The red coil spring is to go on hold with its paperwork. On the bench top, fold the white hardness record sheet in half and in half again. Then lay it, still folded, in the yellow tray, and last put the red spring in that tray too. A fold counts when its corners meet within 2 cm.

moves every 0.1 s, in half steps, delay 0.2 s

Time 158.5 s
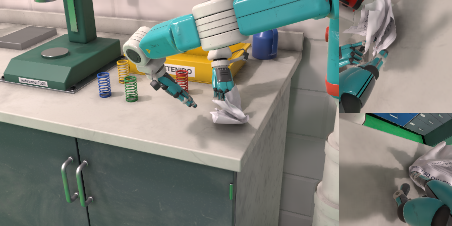C527 R528616499497599516513516402000t521555558i516596563m503527542r493524539l486525536e570561530 L492604469476597502410478461020t537431549i517405564m503399568r489403563l474418555e519546432

L505498495
hold
hold
hold
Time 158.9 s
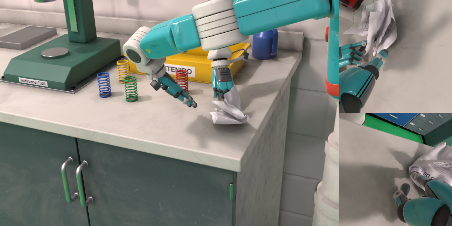C527 R528616499497599516513516402000t521555558i516596563m503527542r493524539l486525536e570561530 L492604469476597502410478461020t537431549i517405564m503399567r489403563l474418555e519546431

hold
L507496481507496503500
L510494462513492506500
L514494449515488508500
L516494449513486508500
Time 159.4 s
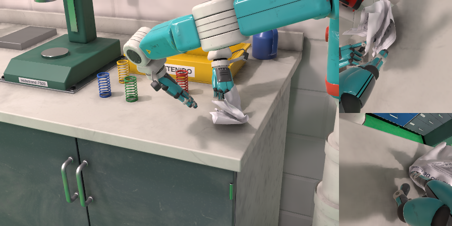C527 R528616499497599516513516402000t521555558i516596563m503527542r493524539l486525536e570561530 L493604466475597504412478459020t537431549i517405564m503399567r489403563l474418555e519545424

L521496454509484505500
L525498466505486503500
L519498481502492500500
L509498492500496500500
